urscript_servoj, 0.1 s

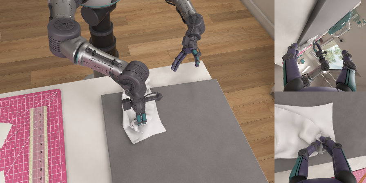R joints 101 54 71 61 -86 -74 49, 437 -381 897, 21 -9 -97, 72 -66 21, 0, tips 0 -4 97, 8 4 98, -8 4 98. L joints 73 1 103 46 132 34 -24, 466 -133 921, 23 -93 -29, 74 -3 67, 83, tips 0 50 95, 8 -49 96, -8 -49 96. Torso joints 275. Camera 583 -679 1510, -28 51 -82, 85 52 3
servoj([1.7659, 0.9399, 1.2470, 1.0689, -1.5035, -1.2860, 0.8575]) # right
rq_move(255) # right
set_thumb([0.000, -0.004, 0.097]) # right
set_index([0.008, 0.004, 0.098]) # right
set_middle([-0.008, 0.004, 0.098]) # right
servoj([1.2700, 0.0143, 1.8057, 0.8110, 2.2987, 0.6004, -0.4126]) # left
rq_move(0) # left
set_thumb([0.000, 0.050, 0.095]) # left
set_index([0.008, -0.049, 0.096]) # left
set_middle([-0.008, -0.049, 0.096]) # left
set_torso([0.275])

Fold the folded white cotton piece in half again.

rq_move(253) # right
set_thumb([0.000, 0.007, 0.092]) # right
set_index([0.008, -0.006, 0.094]) # right
set_middle([-0.008, -0.005, 0.093]) # right
set_index([0.008, -0.049, 0.097]) # left
set_middle([-0.008, -0.049, 0.097]) # left
